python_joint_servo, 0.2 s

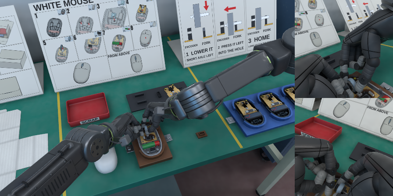R joints 88 24 -99 115 -133 65 -60, 472 70 40, -7 48 -87, 99 -10 -13, 5, tips 13 28 104, 16 55 107, 6 36 61, -8 34 55, -18 33 49. L joints 82 59 -100 114 95 -21 25, 474 88 32, -19 -56 -81, -86 50 -14, 0, tips 18 -37 68, 16 -32 100, 6 -36 63, -8 -34 55, -19 -33 50. Torso joints 604. Camera 124 236 596, 60 -30 -74, -47 -88 -3
right.servo_j([1.528, 0.421, -1.730, 2.000, -2.329, 1.128, -1.055])
right.gripper.move(0.005)
right.move_thumb(0.013, 0.028, 0.104)
right.move_index(0.016, 0.055, 0.107)
right.move_middle(0.006, 0.036, 0.061)
right.move_ring(-0.008, 0.034, 0.055)
right.move_little(-0.018, 0.033, 0.049)
left.servo_j([1.425, 1.026, -1.751, 1.987, 1.654, -0.368, 0.428])
left.gripper.move(0.000)
left.move_thumb(0.018, -0.037, 0.068)
left.move_index(0.016, -0.032, 0.100)
left.move_middle(0.006, -0.036, 0.063)
left.move_ring(-0.008, -0.034, 0.055)
left.move_little(-0.019, -0.033, 0.050)
torso.move(0.604)

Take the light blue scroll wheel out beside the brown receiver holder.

right.servo_j([1.529, 0.442, -1.734, 2.015, -2.326, 1.138, -1.051])
right.gripper.move(0.000)
right.move_thumb(0.016, 0.057, 0.090)
right.move_index(0.019, 0.020, 0.088)
right.move_middle(0.006, 0.036, 0.059)
right.move_ring(-0.008, 0.034, 0.053)
right.move_little(-0.017, 0.033, 0.047)
left.servo_j([1.423, 1.015, -1.760, 1.985, 1.626, -0.361, 0.452])
left.move_thumb(0.018, -0.038, 0.068)
left.move_index(0.013, -0.042, 0.104)
left.move_ring(-0.008, -0.034, 0.056)
left.move_little(-0.019, -0.032, 0.050)
